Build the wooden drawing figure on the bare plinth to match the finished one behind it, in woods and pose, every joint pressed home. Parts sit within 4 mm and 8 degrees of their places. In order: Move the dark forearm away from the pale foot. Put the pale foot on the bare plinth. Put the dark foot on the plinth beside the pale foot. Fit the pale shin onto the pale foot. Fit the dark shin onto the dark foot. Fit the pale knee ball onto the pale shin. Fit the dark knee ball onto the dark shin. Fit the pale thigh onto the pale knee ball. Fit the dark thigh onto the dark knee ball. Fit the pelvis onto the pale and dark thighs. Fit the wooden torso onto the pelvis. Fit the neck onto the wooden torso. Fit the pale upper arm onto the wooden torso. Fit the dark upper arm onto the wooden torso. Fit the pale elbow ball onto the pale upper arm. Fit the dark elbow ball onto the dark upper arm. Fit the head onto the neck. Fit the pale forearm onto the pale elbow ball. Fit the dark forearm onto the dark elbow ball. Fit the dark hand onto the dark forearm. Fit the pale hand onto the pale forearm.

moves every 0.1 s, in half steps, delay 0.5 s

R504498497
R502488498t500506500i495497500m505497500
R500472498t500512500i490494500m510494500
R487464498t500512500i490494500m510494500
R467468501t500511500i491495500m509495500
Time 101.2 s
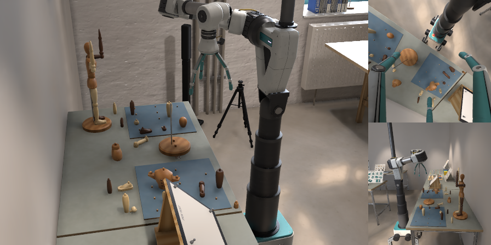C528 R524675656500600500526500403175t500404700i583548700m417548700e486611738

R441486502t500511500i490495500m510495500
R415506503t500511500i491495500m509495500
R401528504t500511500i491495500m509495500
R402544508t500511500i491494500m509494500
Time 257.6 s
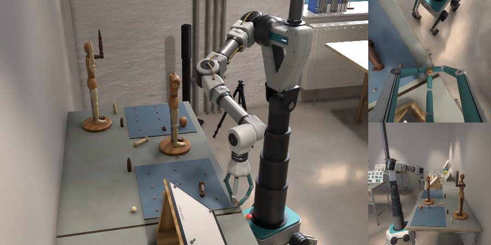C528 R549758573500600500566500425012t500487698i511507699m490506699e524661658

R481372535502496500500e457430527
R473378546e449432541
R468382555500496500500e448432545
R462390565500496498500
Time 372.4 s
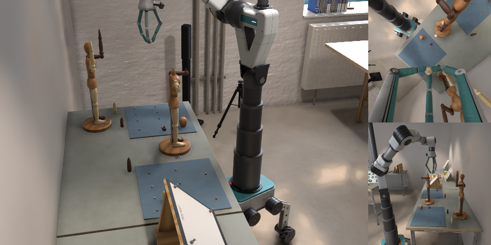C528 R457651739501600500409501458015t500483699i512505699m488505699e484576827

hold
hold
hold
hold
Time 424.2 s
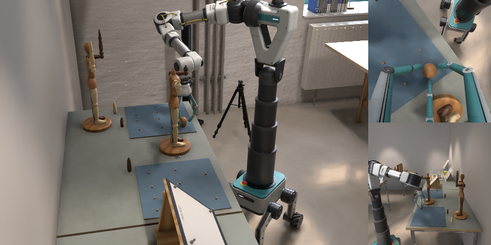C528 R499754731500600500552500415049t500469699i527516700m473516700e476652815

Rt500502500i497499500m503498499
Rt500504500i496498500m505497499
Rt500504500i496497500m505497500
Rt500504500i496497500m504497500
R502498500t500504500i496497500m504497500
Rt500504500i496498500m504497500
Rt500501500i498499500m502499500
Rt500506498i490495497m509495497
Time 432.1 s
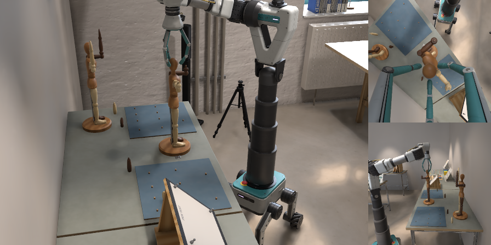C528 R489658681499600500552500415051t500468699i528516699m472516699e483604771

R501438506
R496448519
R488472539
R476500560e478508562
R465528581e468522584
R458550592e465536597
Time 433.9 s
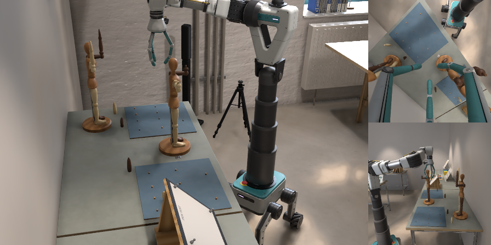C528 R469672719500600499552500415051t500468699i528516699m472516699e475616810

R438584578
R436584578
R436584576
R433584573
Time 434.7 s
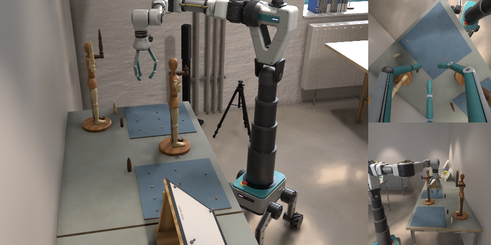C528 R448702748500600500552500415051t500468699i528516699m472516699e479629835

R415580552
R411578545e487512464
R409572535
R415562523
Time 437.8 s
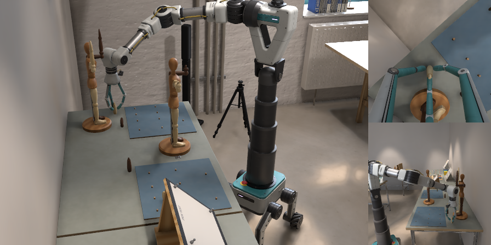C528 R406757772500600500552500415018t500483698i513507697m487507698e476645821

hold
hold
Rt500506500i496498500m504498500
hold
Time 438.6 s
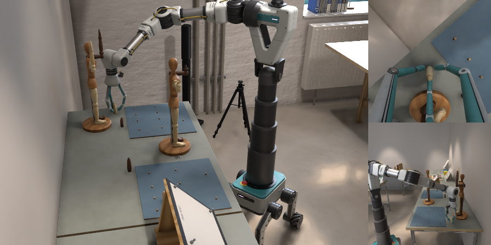C528 R406758772500600500552500415027t500480700i518510699m483510699e476645821

Rt500506497i493495497m508496497
Rt500511495i486492494m514492494
Rt500514494i482490492m518489492
hold
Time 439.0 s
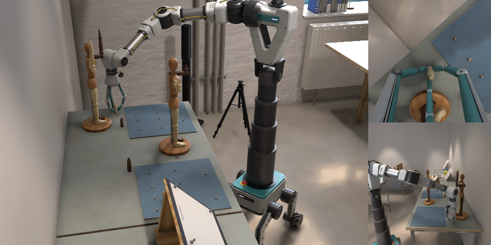C528 R406757772500600500552500415016t500487700i514508700m487508700e476645821

Rt500512496
Ri483489493m518491493
hold
hold
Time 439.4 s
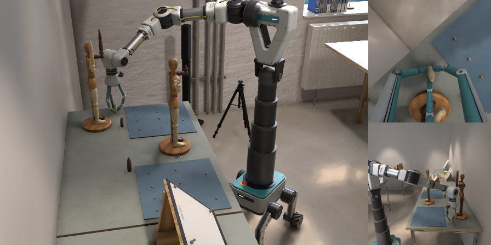C528 R406758772500600500552500415014t500489699i513508699m488507699e476645821

R504472501
R508444498e500476510
R522410496
R537390492
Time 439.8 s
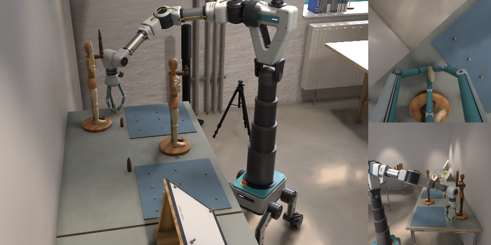C528 R406758772500600500552500415013t500489699i513508699m488507699e476645821

R557380488500500498500
R570380484
R583386477t500511496i482490493
R592392471500500498500
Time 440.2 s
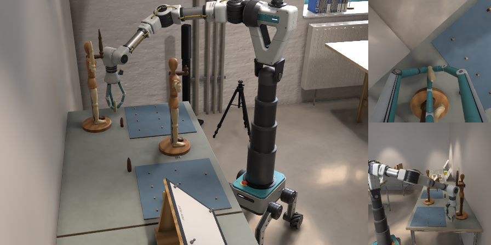C528 R406752772500600500552500415013t500489699i513508699m488507699e476643822

R598398468
R601402465
R602408461499500496500
R603410456
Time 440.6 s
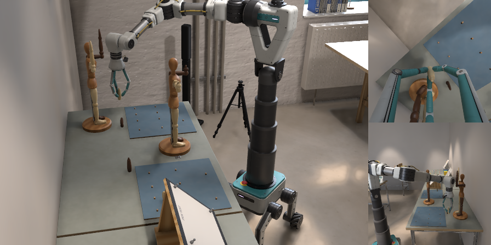C528 R416733770500600499552499415013t500489699i513508699m488507699e479636833

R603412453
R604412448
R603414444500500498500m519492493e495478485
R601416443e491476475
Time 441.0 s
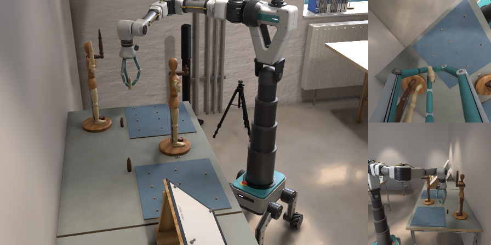C528 R432716764500600499552499415013t500489698i513508699m488507699e482633841

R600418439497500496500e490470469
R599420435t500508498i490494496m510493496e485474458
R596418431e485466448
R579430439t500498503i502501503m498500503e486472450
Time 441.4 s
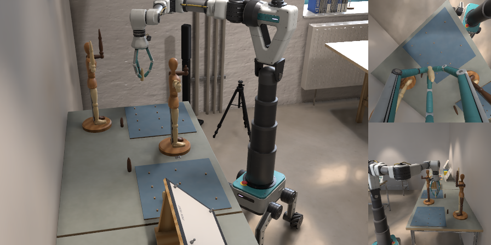C528 R451699754501600498552498415013t500489698i513508699m488507699e482630842

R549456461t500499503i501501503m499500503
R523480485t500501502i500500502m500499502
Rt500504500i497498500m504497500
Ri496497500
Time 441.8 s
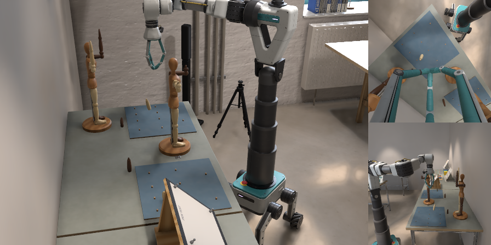C528 R468685743502600497552497415000t500495697i505503697m496503697e479625834

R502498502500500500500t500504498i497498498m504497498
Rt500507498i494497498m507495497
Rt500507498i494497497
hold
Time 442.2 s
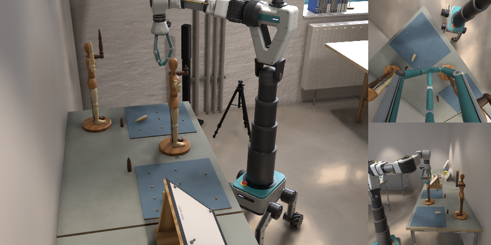C528 R473680738502600497552497415001t500494700i507504700m494504700e478622830

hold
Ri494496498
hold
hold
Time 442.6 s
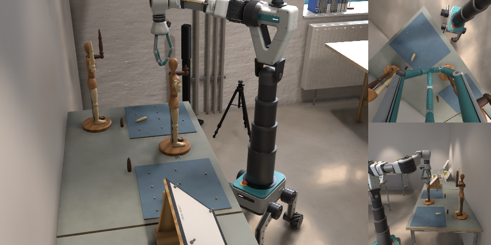C528 R473680738502600497552497415000t500496700i506504700m495504700e478622830

hold
hold
Rt500505498m506496497
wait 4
R504488499t500504498i495497498m505496498
R502482500t500498499i500500499m499500499
R496498501t500490499i506503499m493503499
R491526504502500498500t500488500i508504500m491505500
R481562506504498491500
R473588508507496486500t500497500
R465608507509496484500i501501500m499500500
R461618508511496483500t500501500
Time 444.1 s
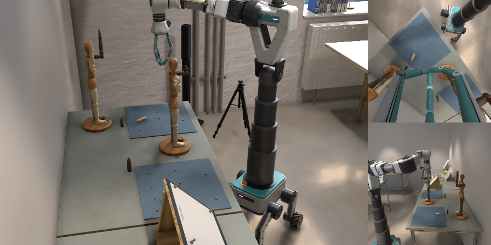C528 R473679738502600497552497415000t500495700i506504700m495504700e478622830

R459622510511496482500e492526473
R457622511512496479500
R455622511512496479500
R453622512510496480500
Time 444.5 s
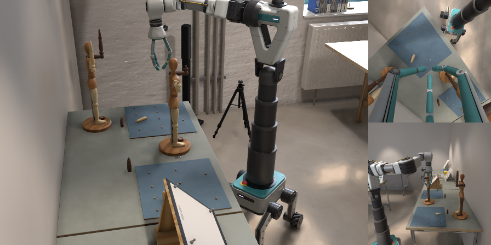C528 R470687739507600500553496415019t500483699i513508699m486509700e478625829

R453622512510496480500
R451620512509496482500
R451614512509496484500e495550413
R453608512509496486500e502552412
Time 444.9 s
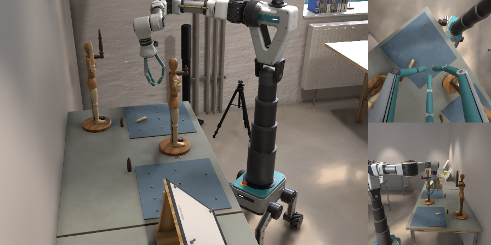C528 R463711741521598508554495416019t500484699i514508699m486508700e475631821

R463588510506496489500e504548418
R475570509505498493500
R489540506502498498500
hold
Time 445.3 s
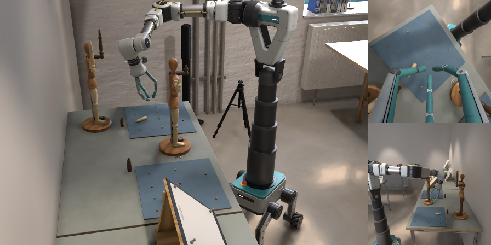C528 R456730743532594514555493417019t500484699i514508699m486508700e474637813

hold
R502498500
R502498500500500500500
hold
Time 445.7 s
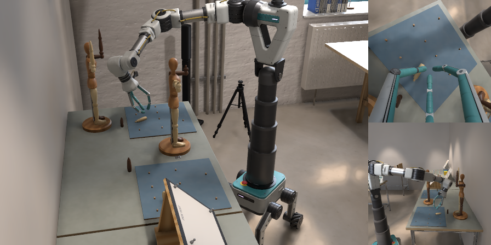C528 R449747745540590519556492418019t500484699i514508699m486508700e475646798

hold
hold
Rt500488500i492495500m508495500
hold
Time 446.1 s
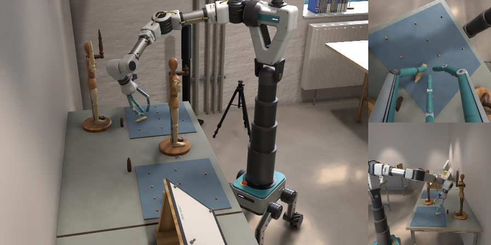C528 R448749746539590519557492418019t500484699i514508699m486508700e475646797

Rt500488500
Rt500490500
hold
hold
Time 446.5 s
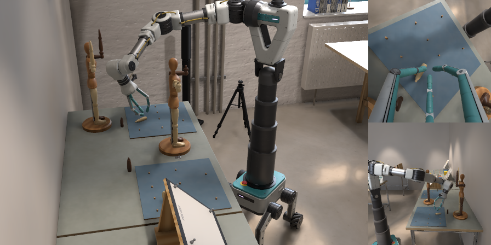C528 R448749745540590519557492418019t500484699i513508699m486508700e475646797

hold
hold
hold
R504516499
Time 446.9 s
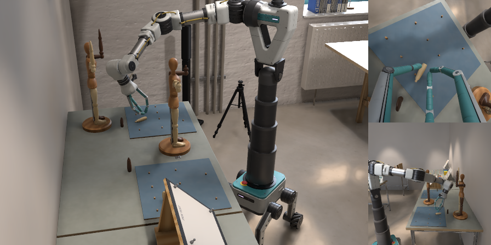C528 R448749745540590519557492418020t500465699i506503699m494503700e475646797

R502534500502500500500
R504546499
R502544500
R504538501
R504528501500500500500
R504516501
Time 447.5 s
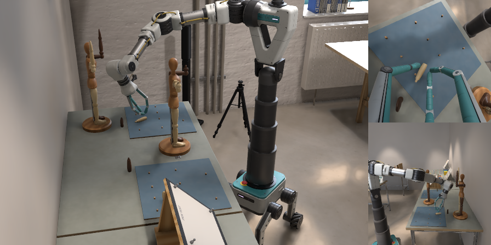C528 R448750745540590519557492418020t500464699i506503699m494503700e475647797

hold
hold
hold
Rt500506500
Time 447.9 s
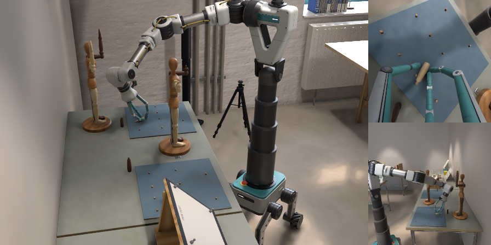C528 R448758745540589520557492418020t500464699i506503699m494503700e476651793

Rt500506501
Rt500506501
Rt500506500
Rt500508499
Rt500508499
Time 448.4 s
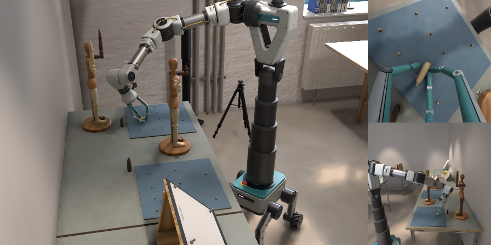C528 R448760745541589520557492418019t500466699i506503699m494503700e476653791

Rt500508499i499499500
Rt500508499i498497500m501498499
Rt500509498i498495499m502496498
Rt500510498i497493498m503494498
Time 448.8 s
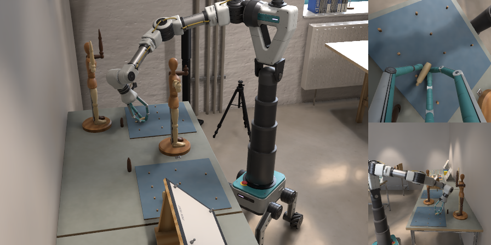C528 R448760745541589520557492418014t500473700i506504700m494503700e476653791

Rt500510497i497491497m503492498
Rt500511497i497490497m503491498
hold
hold
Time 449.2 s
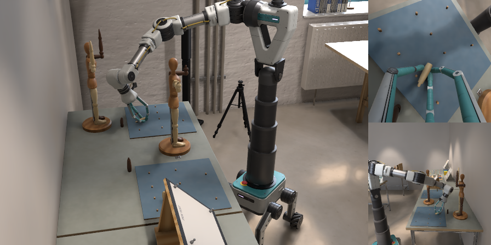C528 R448760745541589520557492418013t500477700i506505700m494505700e476653791

R502492502
R502488502
R504484501
R504482501
